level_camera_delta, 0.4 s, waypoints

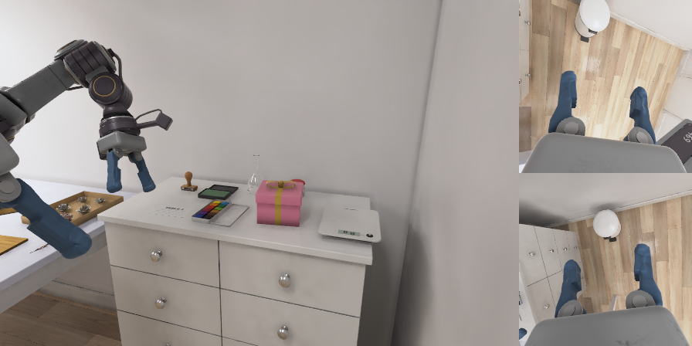R -150 124 174, 48 88 0, -22 12 -97, 72. L -225 184 542, 28 87 -40, -33 -31 -89, 72. Base. Camera 432, 0 28 96, 100 -1 0

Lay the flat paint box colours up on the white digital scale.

L532543630516446495500 B500500500
